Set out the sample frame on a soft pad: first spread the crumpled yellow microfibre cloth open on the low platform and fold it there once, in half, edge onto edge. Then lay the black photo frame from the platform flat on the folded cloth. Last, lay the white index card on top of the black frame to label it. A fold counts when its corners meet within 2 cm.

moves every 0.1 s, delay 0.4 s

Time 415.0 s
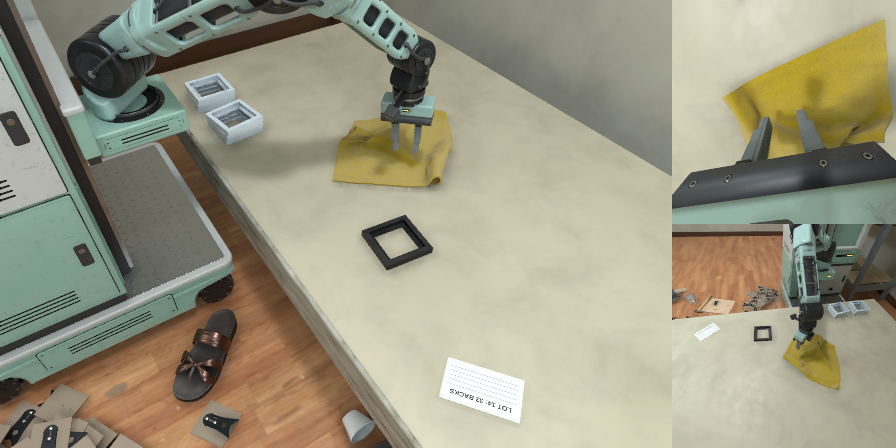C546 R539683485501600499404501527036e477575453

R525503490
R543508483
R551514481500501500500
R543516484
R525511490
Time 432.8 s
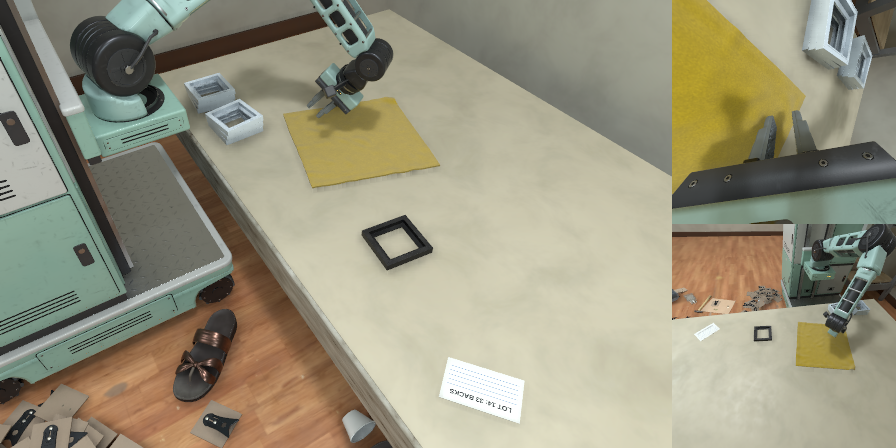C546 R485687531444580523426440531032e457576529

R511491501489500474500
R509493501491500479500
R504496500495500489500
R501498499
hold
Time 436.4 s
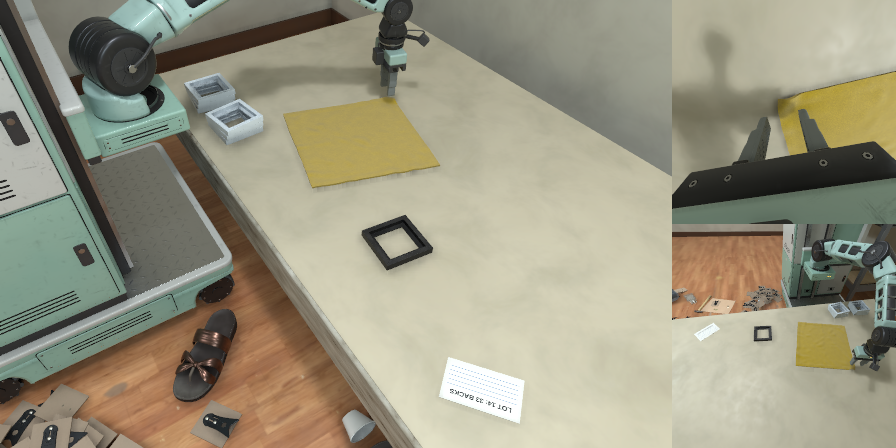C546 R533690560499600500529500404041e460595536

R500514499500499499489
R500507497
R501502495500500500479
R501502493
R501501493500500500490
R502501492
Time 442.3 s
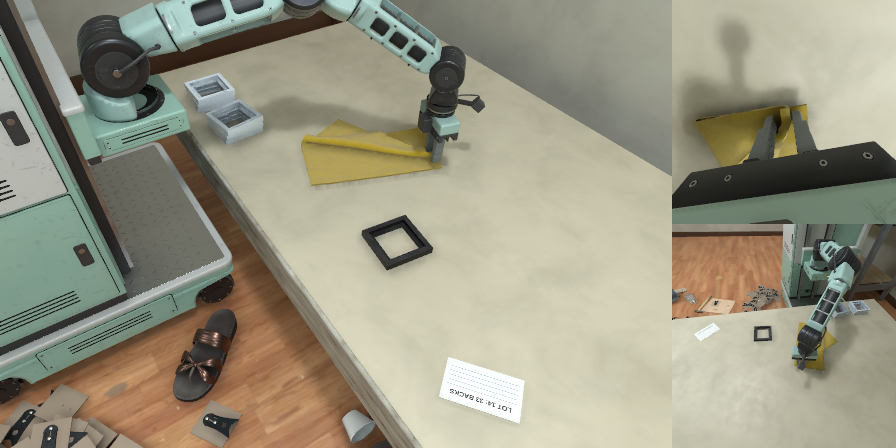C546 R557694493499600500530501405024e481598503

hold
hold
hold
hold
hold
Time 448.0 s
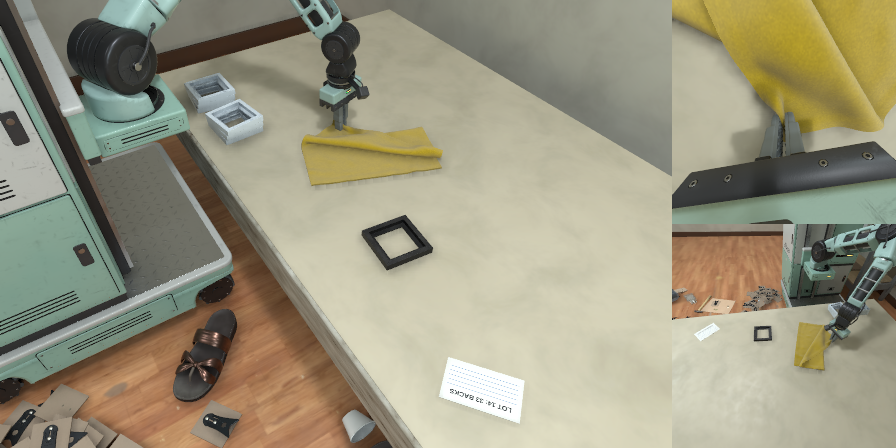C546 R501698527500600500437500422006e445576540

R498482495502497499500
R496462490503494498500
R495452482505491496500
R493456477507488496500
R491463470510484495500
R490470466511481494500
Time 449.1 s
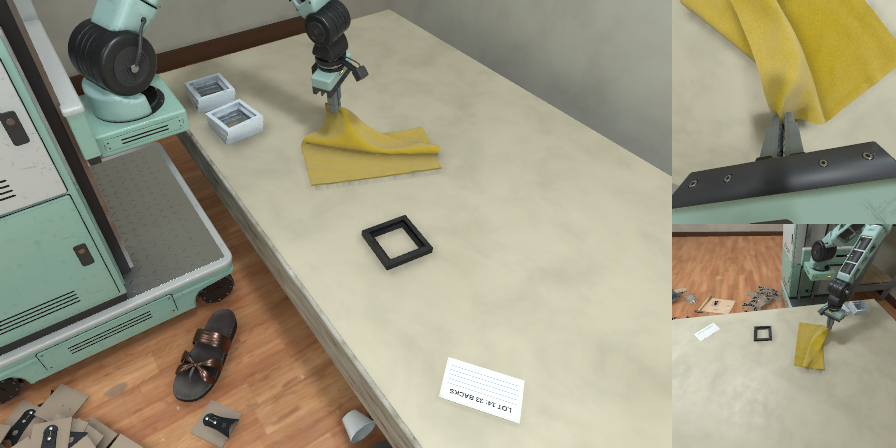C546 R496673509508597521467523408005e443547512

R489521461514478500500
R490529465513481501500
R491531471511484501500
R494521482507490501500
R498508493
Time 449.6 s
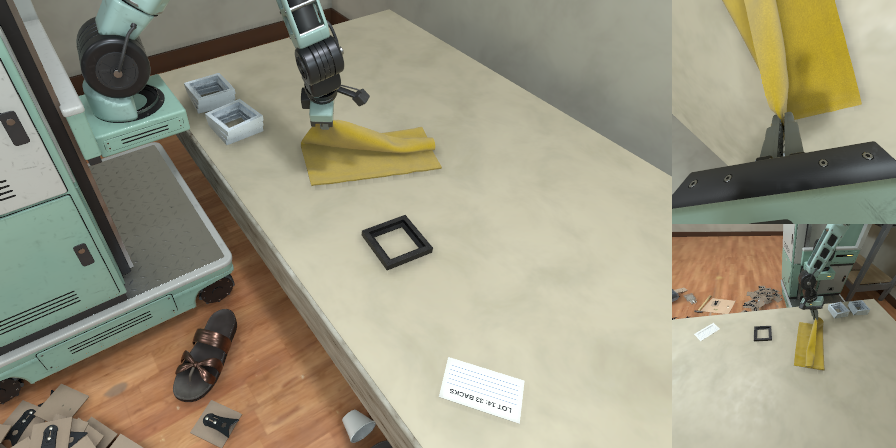C546 R491676488496587548506549413005e460551487

hold
hold
hold
hold
hold
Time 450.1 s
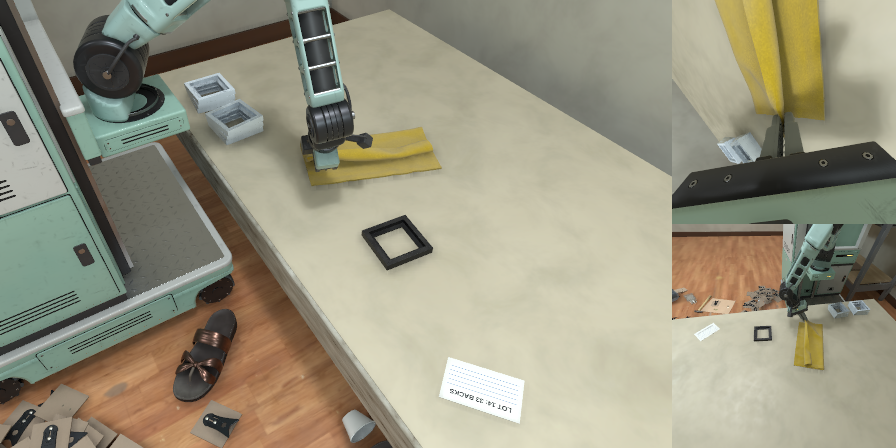C546 R489685480487581557518558421005e471562479

R499499501
R499499502
hold
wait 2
R501507495
R502516490
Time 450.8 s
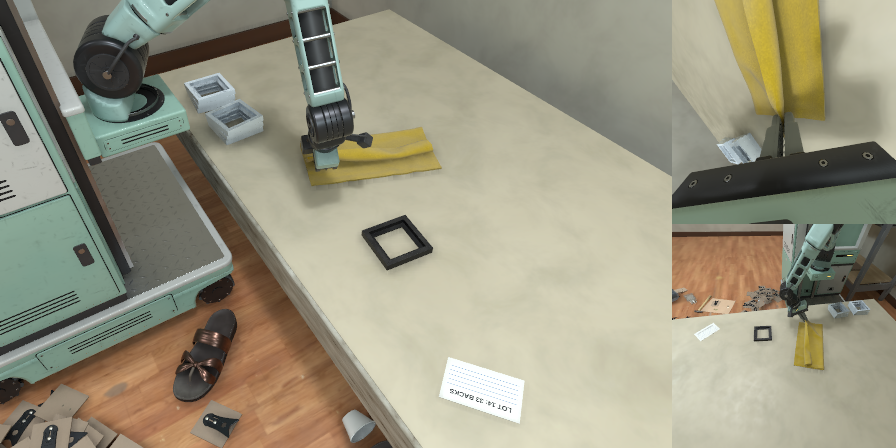C546 R488685480487582556518558420005e470562479

R502521487
R502519489500500499520
R501512493
hold
hold
R500497499499500500500
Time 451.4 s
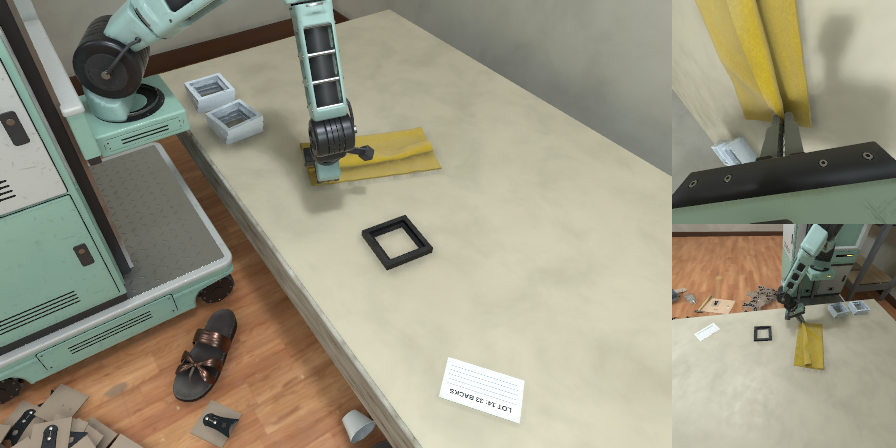C546 R490693476487582556518558420005e475569475

R501486491497500500500
R503475484494500499504
R503477486489499497500
R501488492484499496503
R501494495481500496500
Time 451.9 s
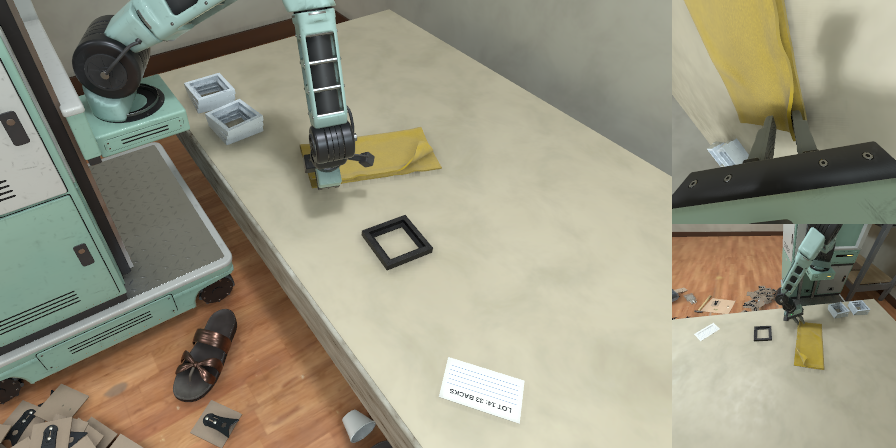C546 R490691472487583554518555419029e475569475

R501494495481500496504
R501494495481500496500
R500493495481500496503
R500493496481500496500
R501493496482500496500
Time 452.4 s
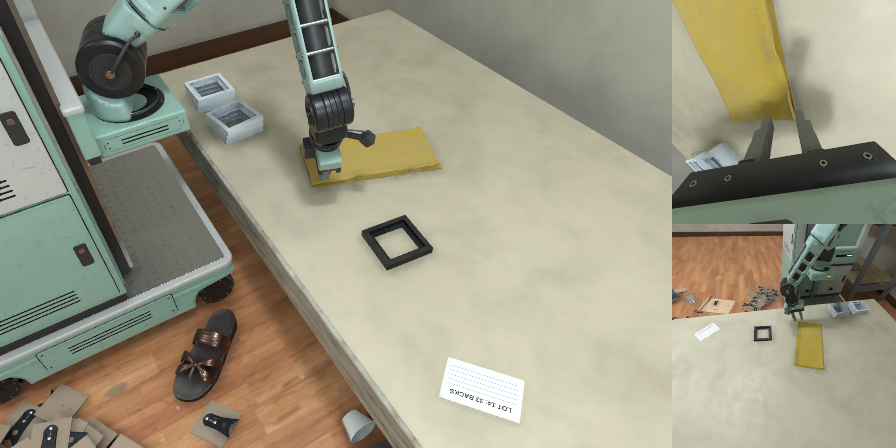C546 R491685468494596527522528407035e466558487

R500495497488500497500
R500497499
hold
hold
hold
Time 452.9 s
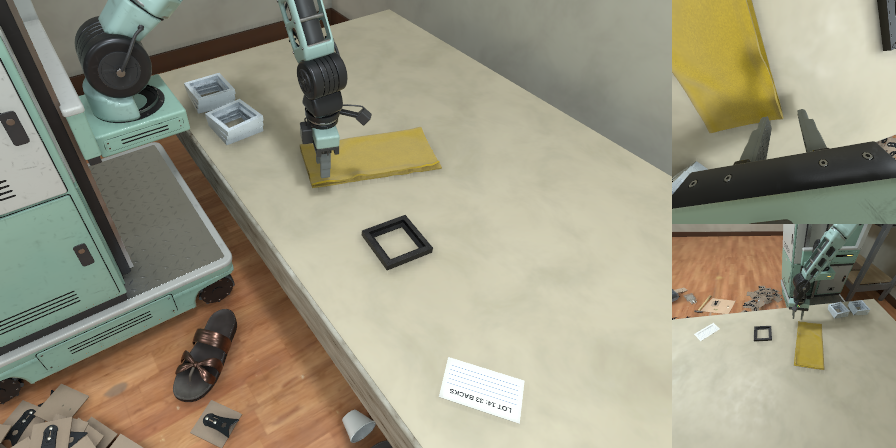C546 R492683466500600501522501403038e458554502

hold
R499500500
hold
hold
R499499500
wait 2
R521499508500500500493
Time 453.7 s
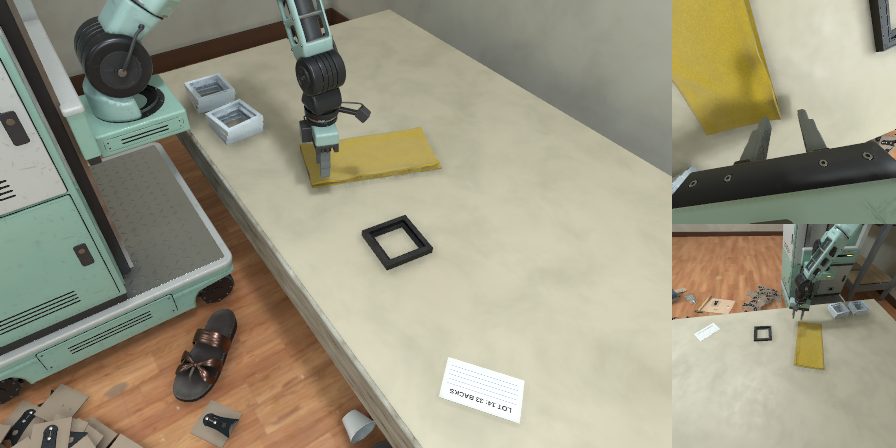C546 R491683466500600500522500403038e457554502

R542500515500500500487
R551501519
R551500518500500500480
R551500519
R552500518500500499494
R552500519
R552499519500500499496
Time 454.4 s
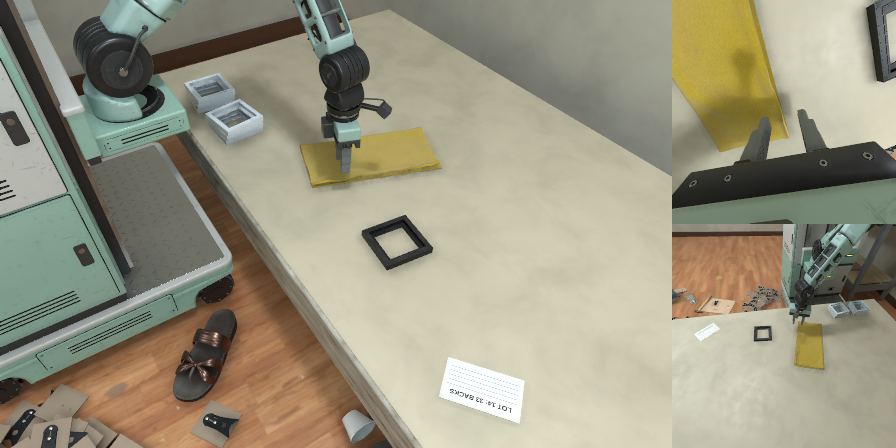C546 R508683472499600500522500403019e462564509

R551500519
R551500518500499499493
R548502517
R544504515
R531507511
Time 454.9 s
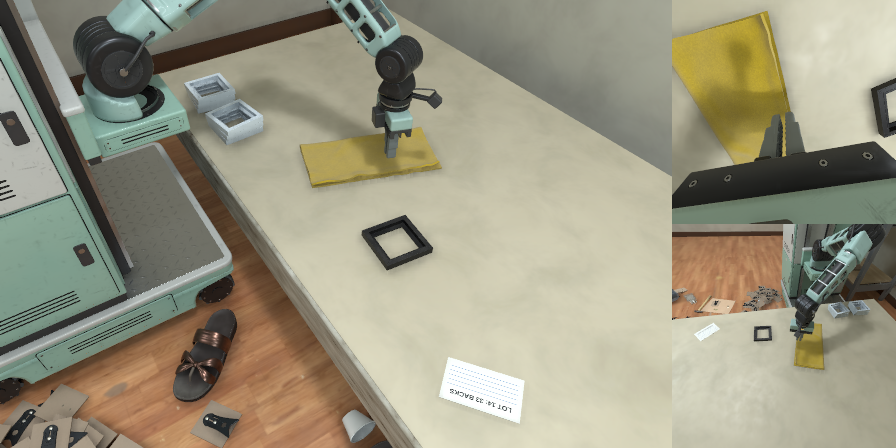C546 R535683482499600500522500403007e471580512

R519509507
R511512504
R507514502
R504516499
R502517497
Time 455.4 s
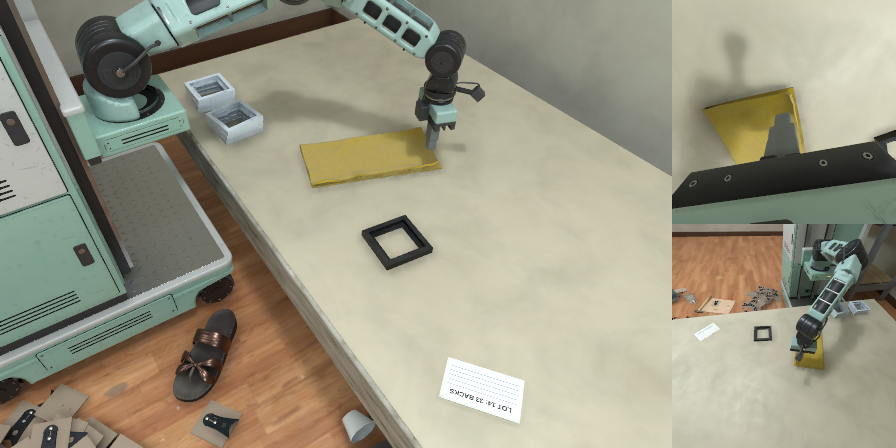C546 R556686490500600500523500403000e479596507

R501516495
R501511495
R500506497
R500499499500500500519
R499487499
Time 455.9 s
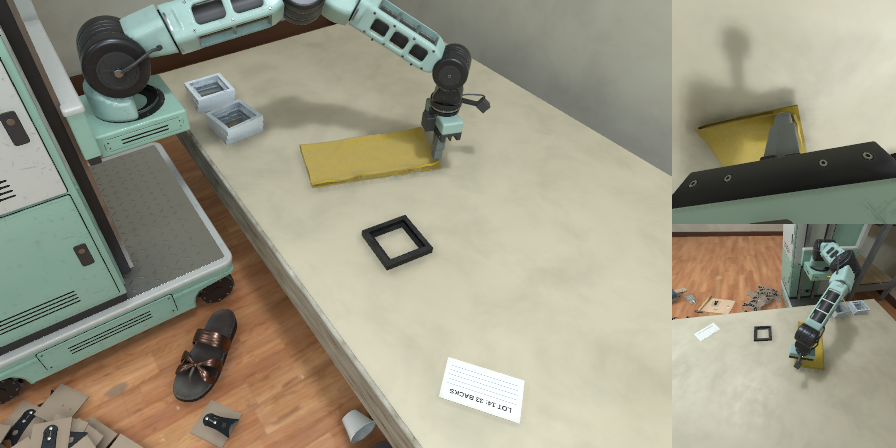C546 R559695490500600500523500403000e482604505

R499475499500500500538
R500466500
R500467500
R499478500
R499491500
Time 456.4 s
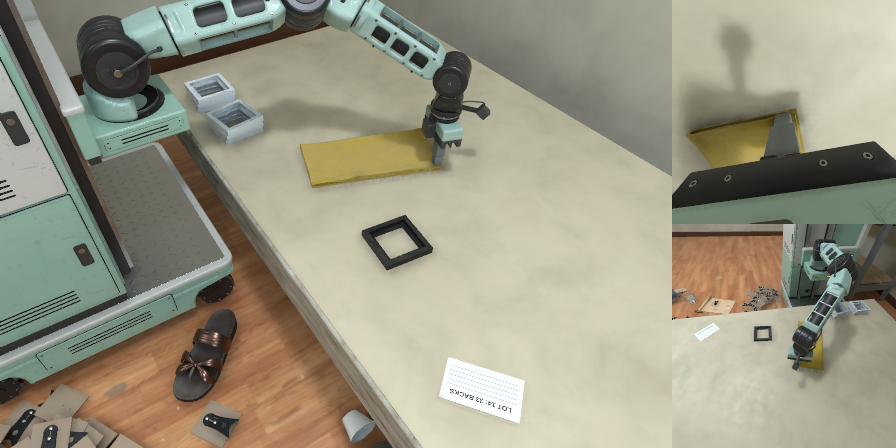C546 R559692489500600500523500403027e482601505

hold
hold
hold
R488499482500498500500
R477499464500495500500
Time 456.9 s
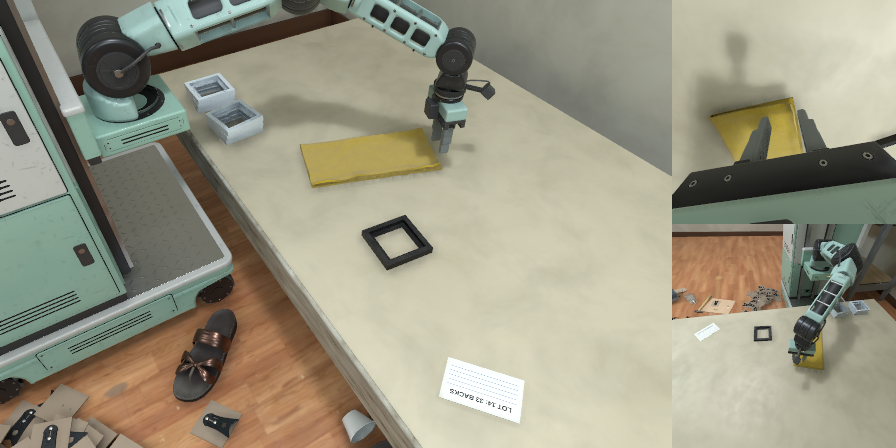C546 R559683489500600500523500403038e480596505

R471498455500494500500e495471489
R471499456500494500500
R471499455500494500500
R471499455500494500500
R471499455500494500500
R471499456500494500500
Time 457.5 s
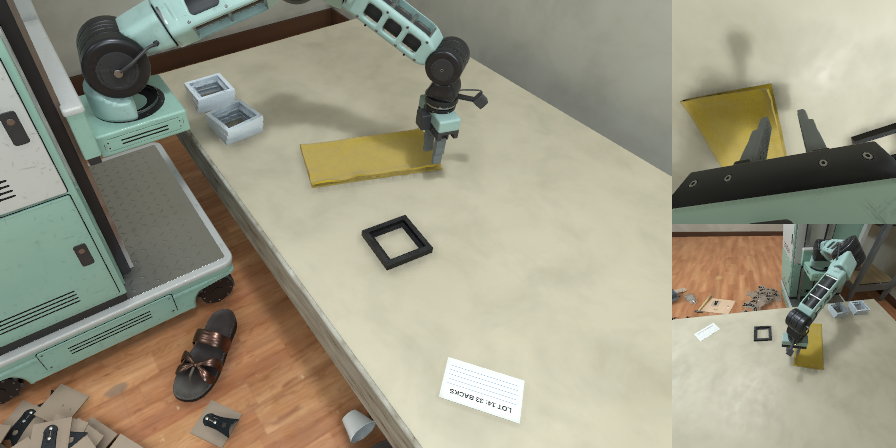C546 R550684475500600500530500404038e479586501

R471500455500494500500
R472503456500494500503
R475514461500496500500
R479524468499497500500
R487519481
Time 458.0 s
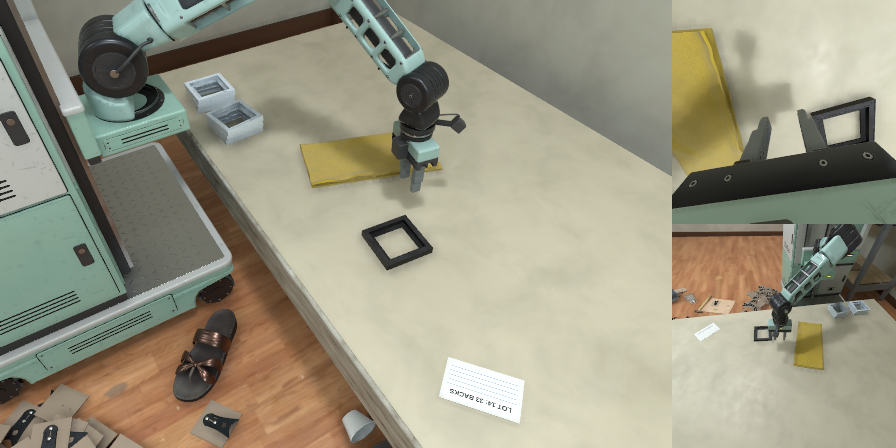C546 R536684451500600501540501408038e478577491

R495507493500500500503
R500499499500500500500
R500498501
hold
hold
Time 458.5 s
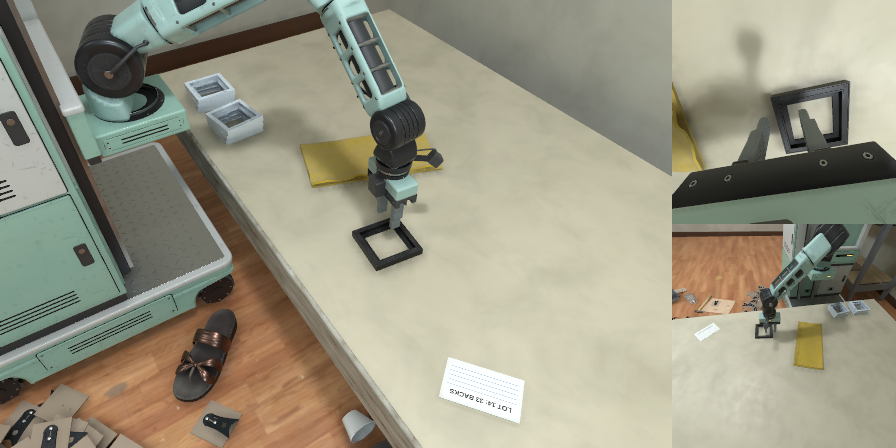C546 R526692435500600500545500411041e480578482

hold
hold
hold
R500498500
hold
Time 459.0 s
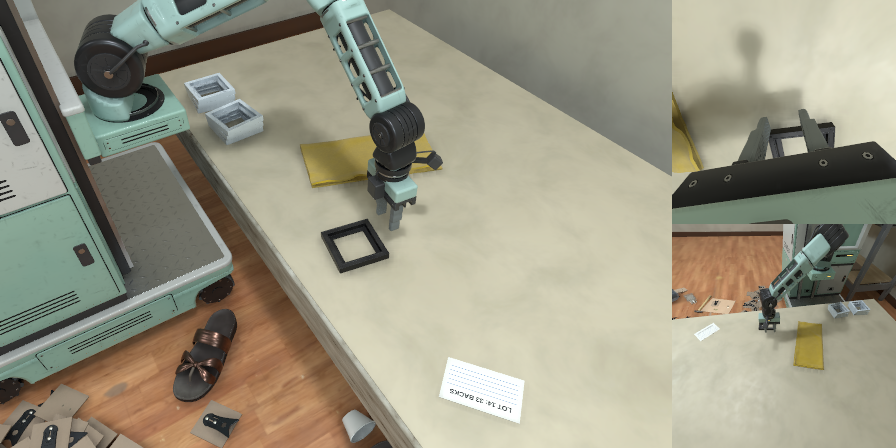C546 R526692435500600500545500411041e480578482

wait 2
R479498498500502500500
R459499496500504500500
R449499495500505500500
R452499495500505500500
R469498497
R488498499
hold
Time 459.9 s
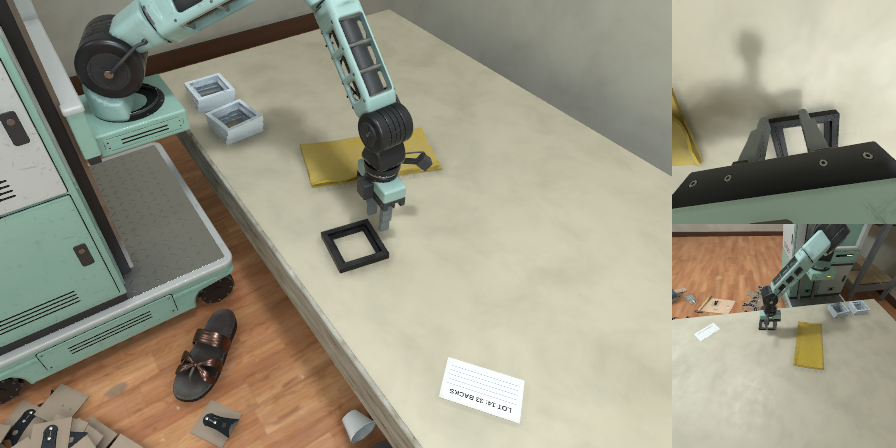C546 R513692434500600500541500409041e476572481

hold
hold
hold
hold
hold
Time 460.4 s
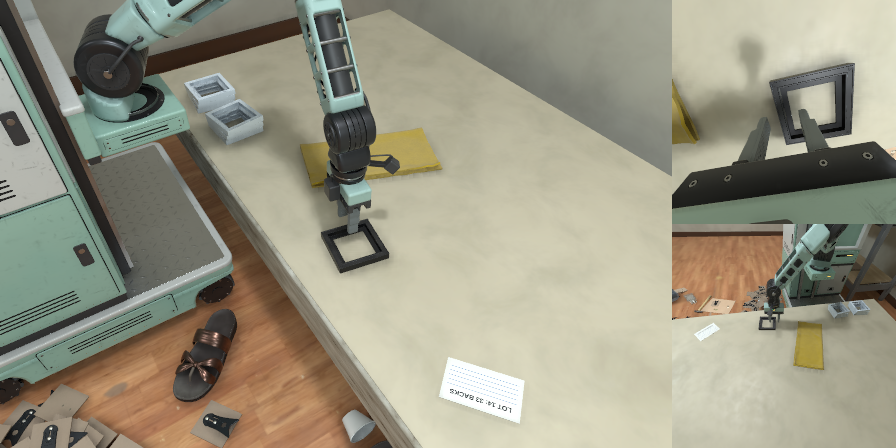C546 R505691433500600500539500408041e474568480

R500500499
hold
R499499500
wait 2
R499505502
R499511504
R499512504
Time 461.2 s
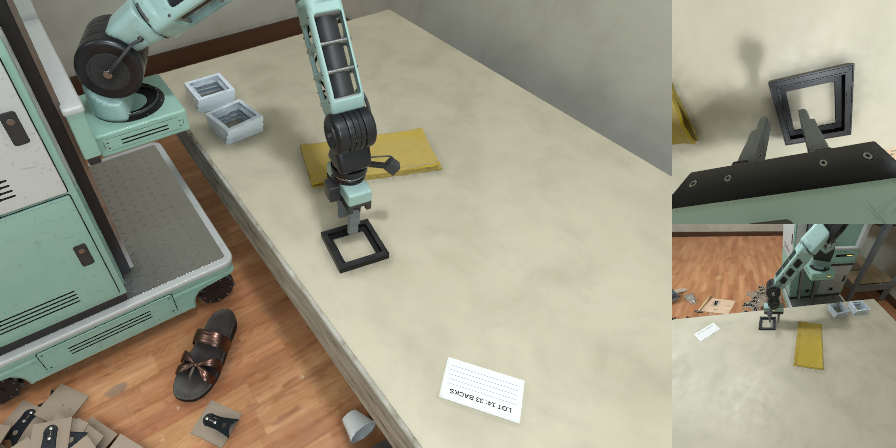C546 R505692433500600500539500408041e475568479

R500509502
R500505500
hold
hold
R499499500500500500460
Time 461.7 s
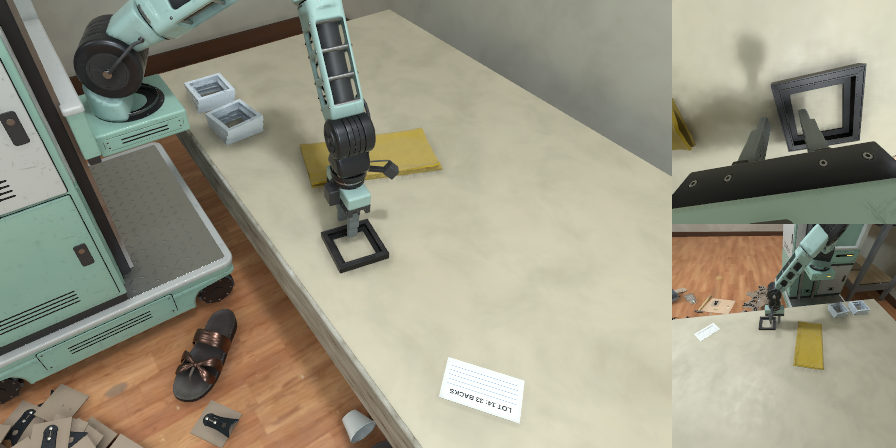C546 R505696434500600500539500408041e476571479

hold
hold
hold
hold
hold
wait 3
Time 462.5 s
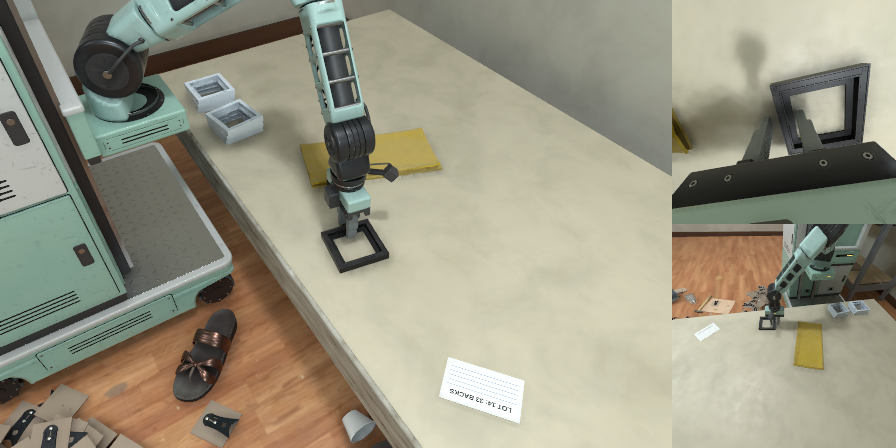C546 R505697434499600500539501408010e477571479

hold
R502478510
R504460522
R506463538500502500500
R508481549500504500500
R509493556500504500500
R510498557500504500500
R510499557500503500500
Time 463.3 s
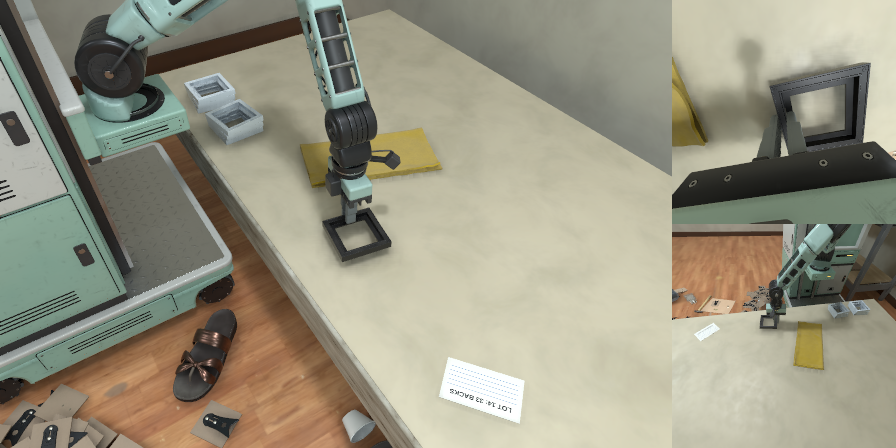C546 R506687440500600500539500408010e471564487

R510499558500503500500
R510499558500504500500
R510499558500504500500
R510499558500504499500
R509501555500503499500
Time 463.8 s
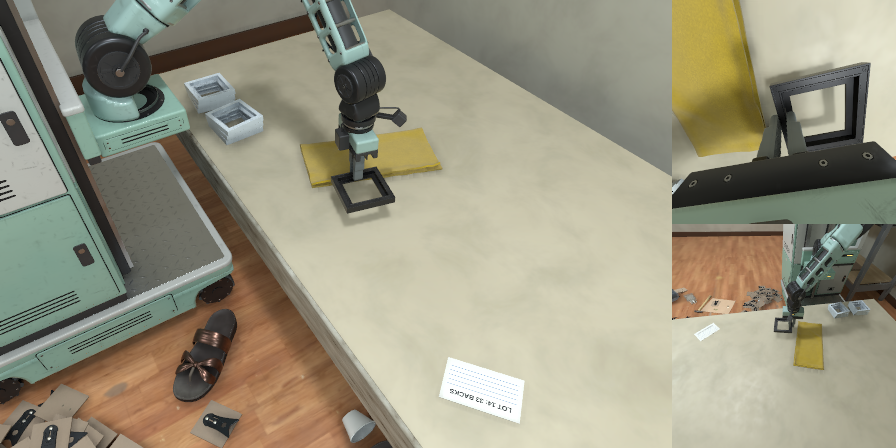C546 R511684469499600500532500405010e464565508

R508511546500503500500
R506522536501502500500
R503524521
R501518508500500499520
R500509501
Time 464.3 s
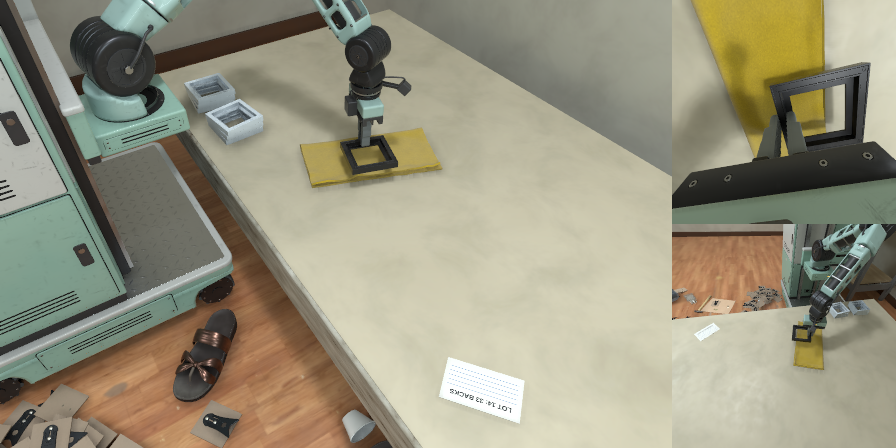C546 R516685498500600500526500403010e457571524

hold
hold
hold
hold
hold
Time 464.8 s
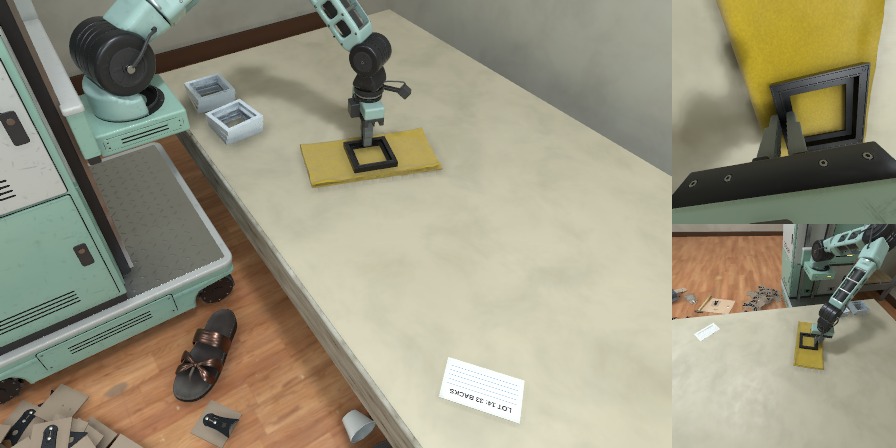C546 R517694506500600500525500403010e459577527

hold
R500487500
R500474500
R500468500e489479495
R499471500e490482495
R499481500
hold
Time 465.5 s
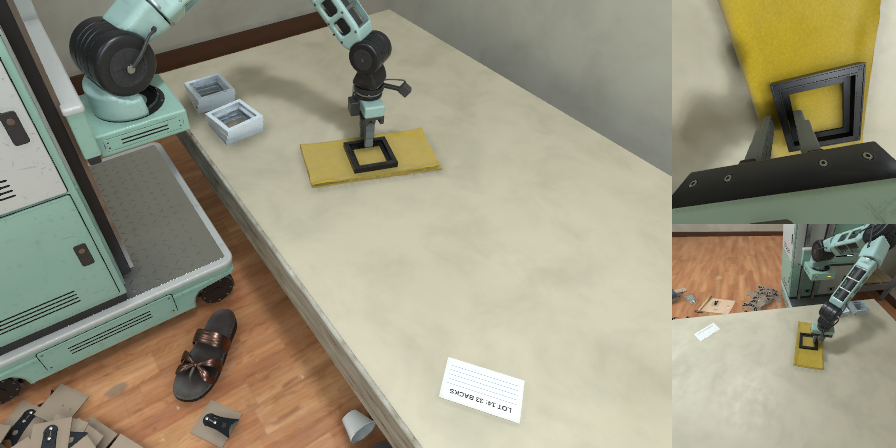C546 R517689506500600500525500403030e457574527

hold
R500499500
hold
R503499487500501499505
R509499466500504495500
R514499449500505493510
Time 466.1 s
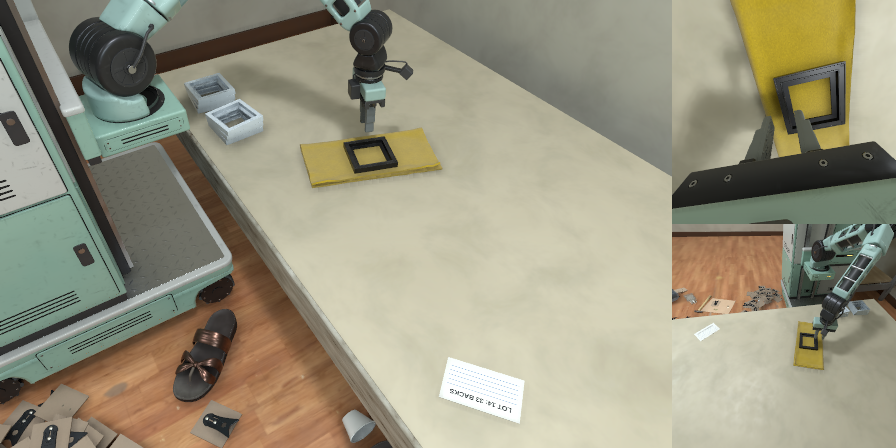C546 R517682506500600500525500403030e454569526

R515499443500506492500
R516499443500506492514
R515498444499506492500
R515498442499506492505
R515498443499505491500
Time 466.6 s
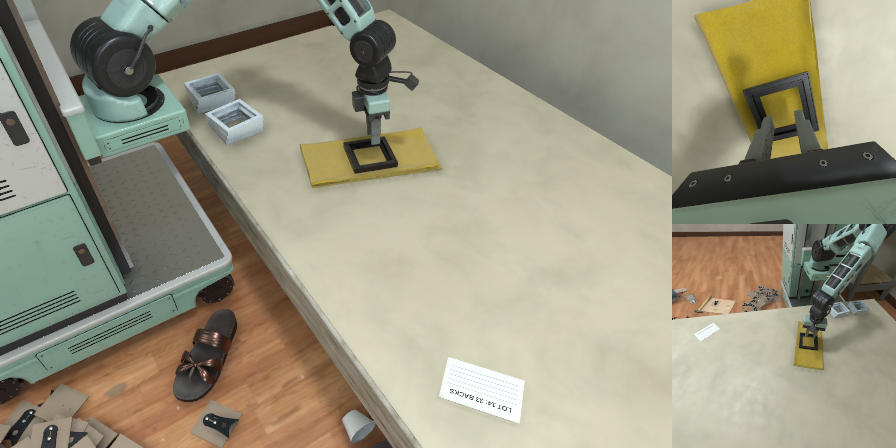C546 R522682488508600500518498402040e460567517

R516499443499505491505
R516498443500506492500
R515498444500506492504
R515498443499506492500
R515498443499506491505
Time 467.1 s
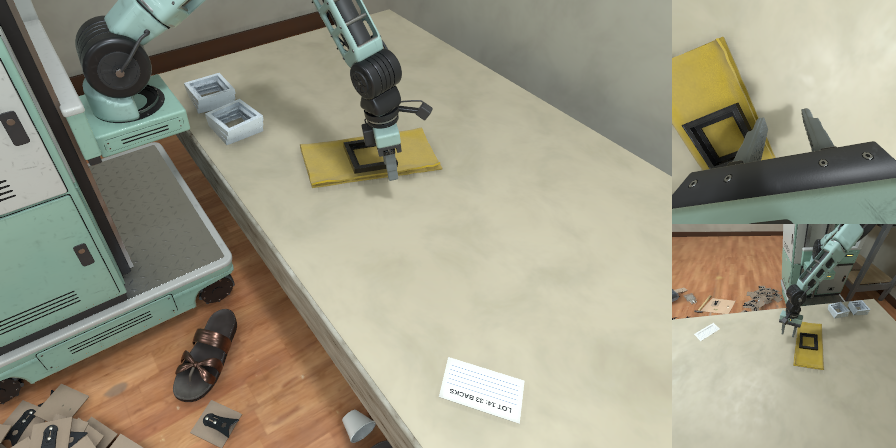C546 R531682458523597497508495400054e469566498

R515498443500506491500
R514498443500506492505
R515498444499506492500
R515498443499506492504
R515498442499505491500
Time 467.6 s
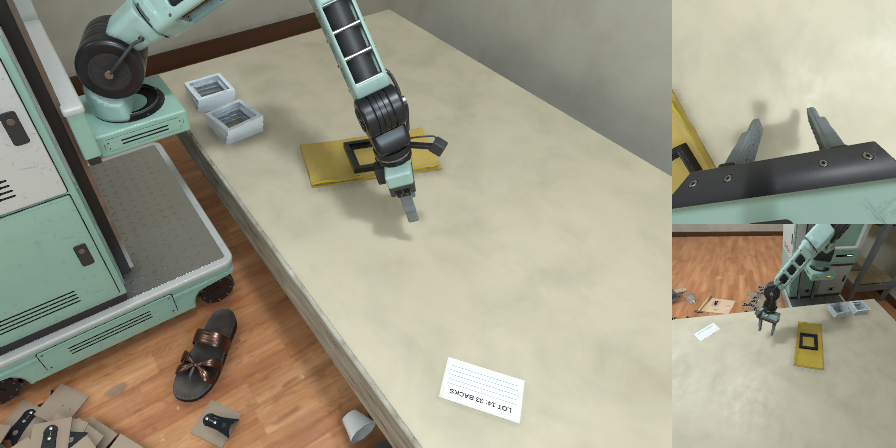C546 R539682428536593494496495400063e475569477

R515498443499505491505
R515497443499506491500
R515497443500506492505
R515497442500506492500
R515497443499506492505
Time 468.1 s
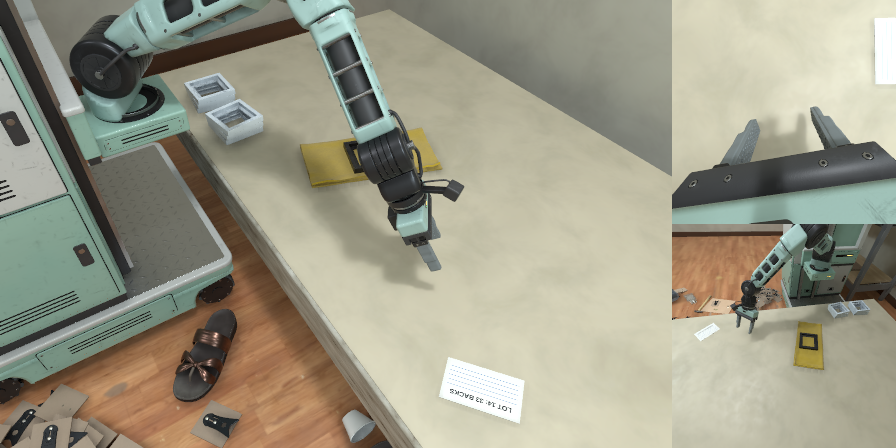C546 R549681396549586488484495401077e478577457

R515497443499506491500
R515498444499506491505
R515501443499506491500
R513512449499505492500
R510529459
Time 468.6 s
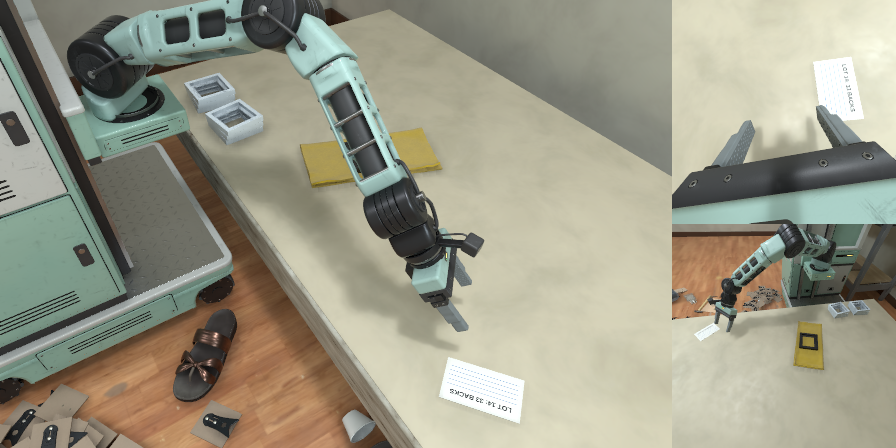C546 R557681366559579482473498404092e479590438

R507531474
R504517489500501499500
hold
R500499500
hold
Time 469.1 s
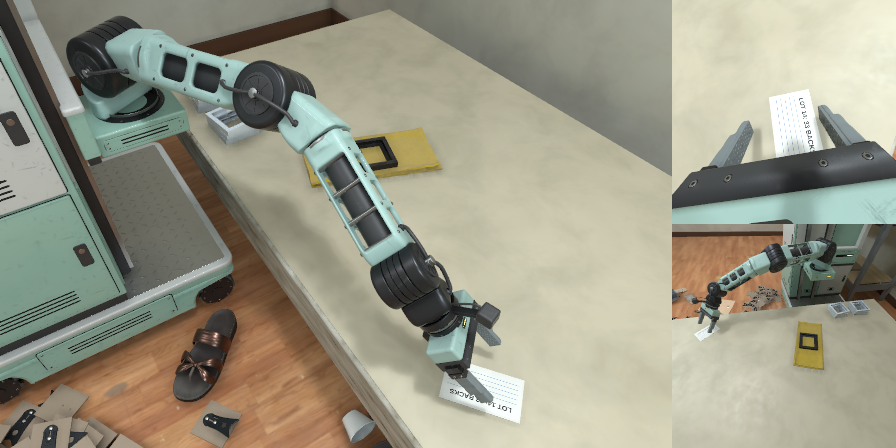C546 R562690345564574478468500405092e474616420

hold
hold
R500498501
R500498502
hold
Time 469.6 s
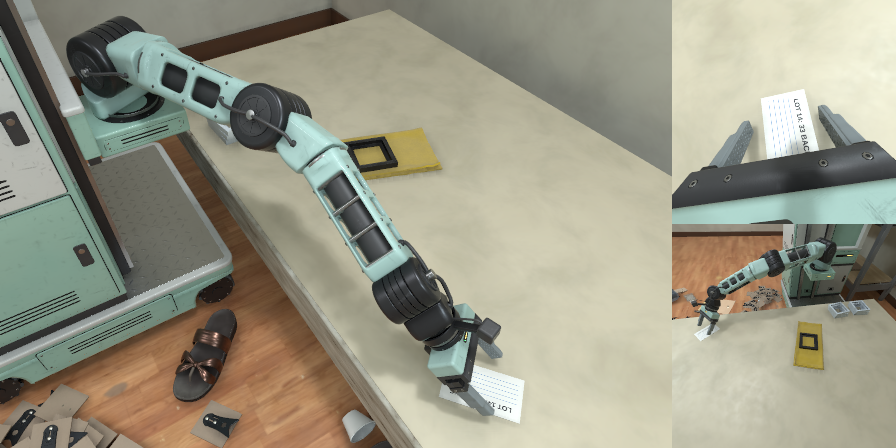C546 R562691345564574478467500406092e474618419

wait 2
R498505500
R498511501
R498512501
R499509501
R499504500
hold
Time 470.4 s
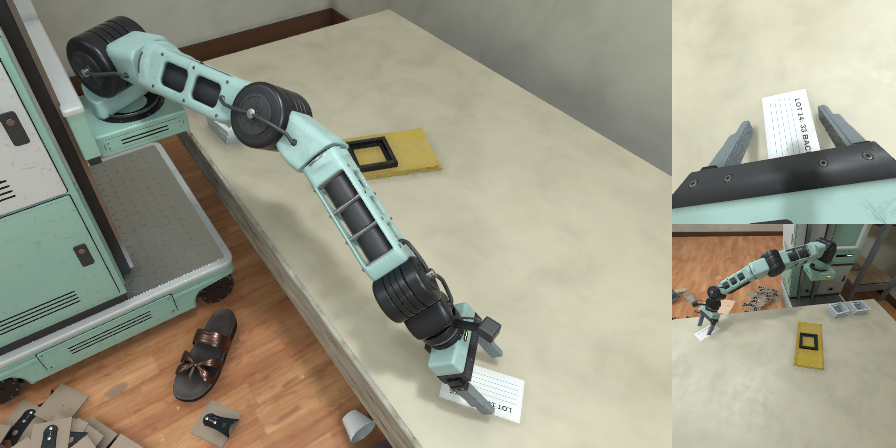C546 R562693345564574478467500406092e474619419

hold
R500499500500500499487
hold
R499499500500500500500
hold
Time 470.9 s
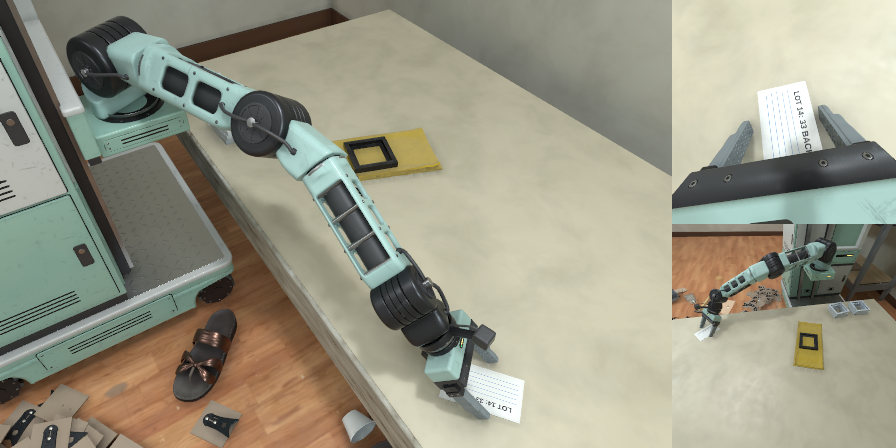C546 R562697345564573478467500406092e473621419

hold
hold
R500499500500500500496
hold
hold
hold
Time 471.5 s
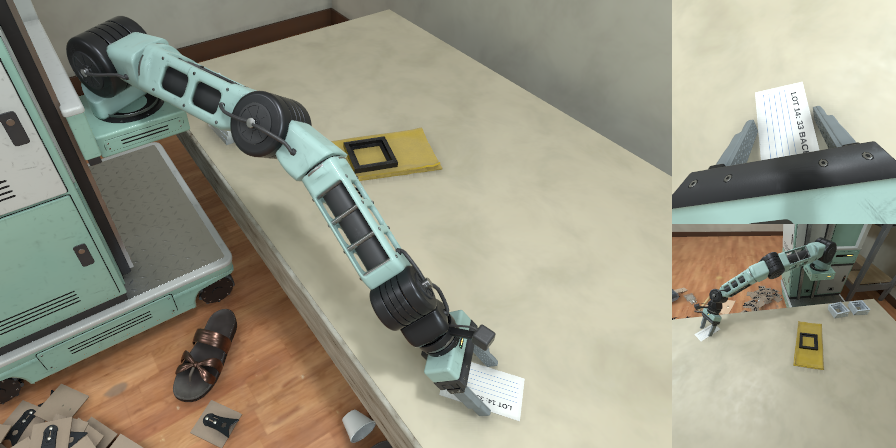C546 R562697345564573478467500406079e473621419

R499492501
R499481501
R500478500
R499487500
hold
hold
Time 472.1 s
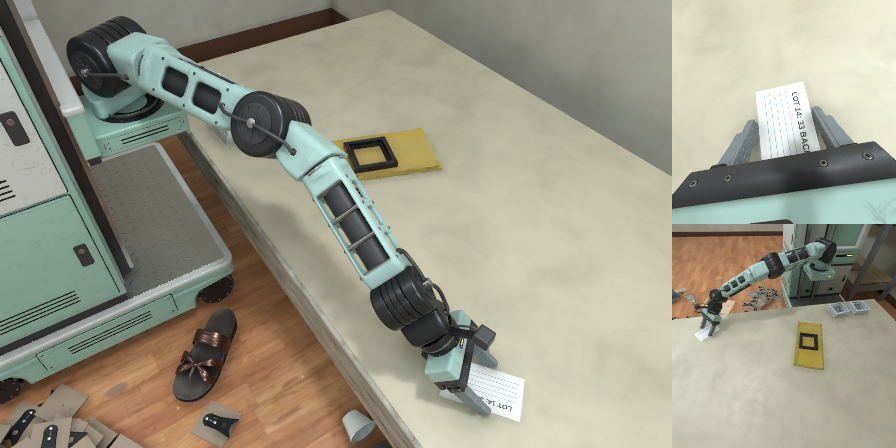C546 R562695345564573478467500406076e474618419

R500499500
hold
hold
hold
hold
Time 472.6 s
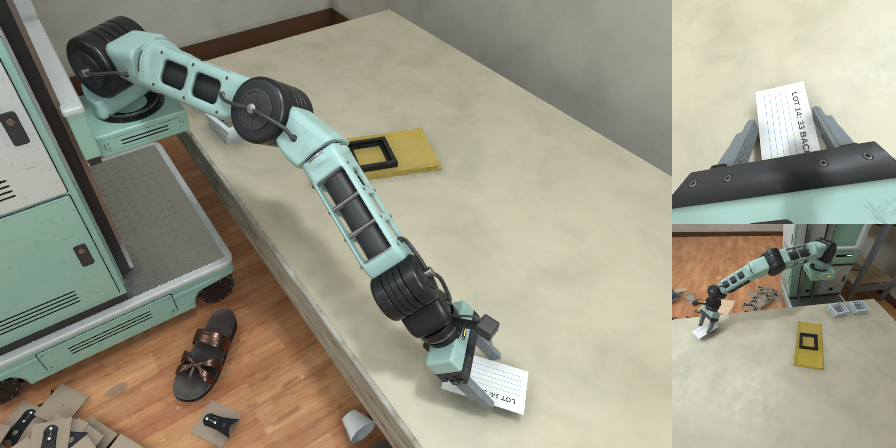C546 R562691345564573478467500406076e474616420

hold
R499498499
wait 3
R497482513500499500500e503469510
R493467528500498500500e507444522
R490470543500496499500
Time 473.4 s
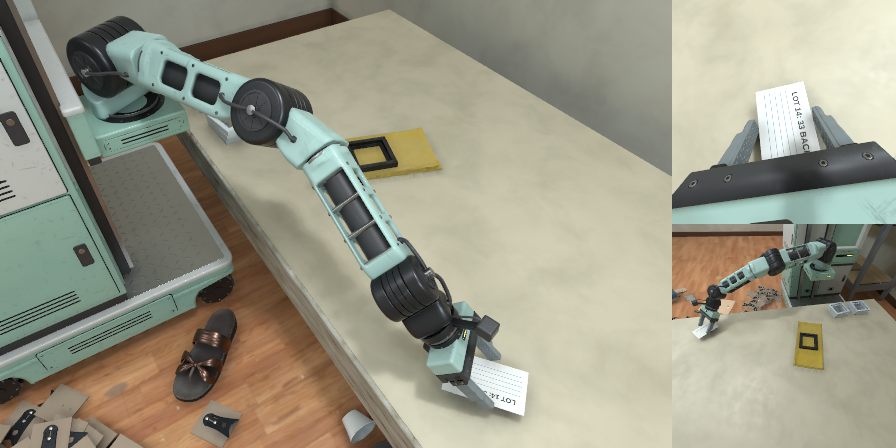C546 R562691345564573478467500406076e474616420

R486488551500494500500
R486496555500493501500
R486498556500493501500
R485499556500494500500
R485499556500494500500
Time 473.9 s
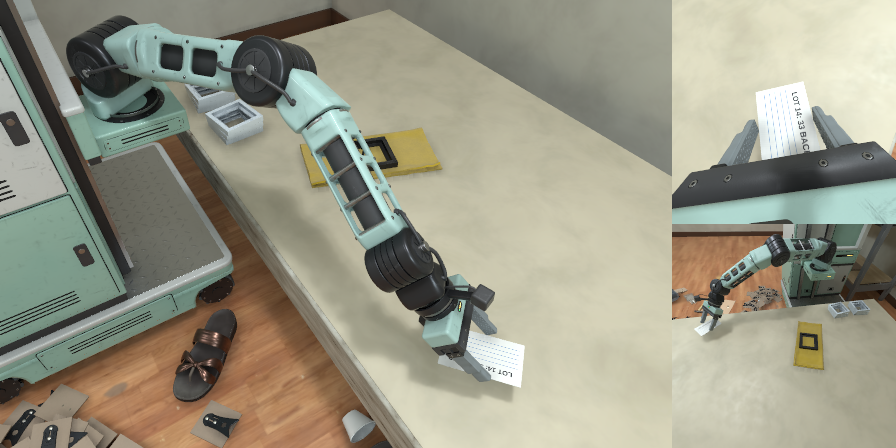C546 R559682357566573480471500404076e476594429

R485499556500493501500
R485499555500493501500
R485499555501493500500
R485499556501493500500
R486499555500494500500
